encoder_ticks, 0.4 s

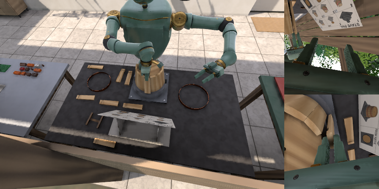R joints 103 -6 -76 64 126 -127 24, 535 75 249, 10 0 -100, 100 0 10, 11. L joints 61 91 -58 98 -27 50 59, 525 396 277, 62 -74 -26, 77 51 38, 56. Torso joints 268. Base. Camera 1078 182 943, -51 -14 -85, -17 98 -6
3224,1977,1188,2777,3485,599,2325,11,2741,3088,1393,3161,1736,2623,2719,56,268,0,0,2048

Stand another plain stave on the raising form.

3224,1984,1173,2812,3504,596,2351,0,2741,3088,1393,3161,1736,2622,2719,56,268,0,0,2048
